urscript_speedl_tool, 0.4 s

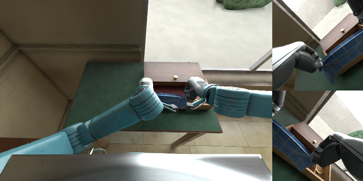R 225 442 273, 0 99 14, 1 -14 99, 0, tips 15 32 124, 21 46 124, 3 44 124. L 42 444 270, 0 99 14, -1 14 -99, 0, tips 17 -46 122, 21 -60 124, 3 -47 123. Base. Head 0 57. Camera 1458, 0 83 55, 100 0 0

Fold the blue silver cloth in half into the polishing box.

speedl(in_tool([-0.085, -0.015, 0.024, -0.03, 0.00, 0.00]), a=5) # right
rq_move(255) # right
set_thumb([0.000, 0.000, 0.000]) # right
set_index([0.000, 0.000, 0.000]) # right
set_middle([0.000, 0.000, 0.000]) # right
speedl(in_tool([0.082, 0.014, 0.022, 0.04, 0.01, -0.01]), a=5) # left
rq_move(255) # left
set_thumb([0.000, 0.000, 0.000]) # left
set_index([0.000, 0.000, 0.000]) # left
set_middle([0.000, 0.000, 0.000]) # left
set_base([0.000, 0.000, 0.000])
set_head([0.00, 0.00])
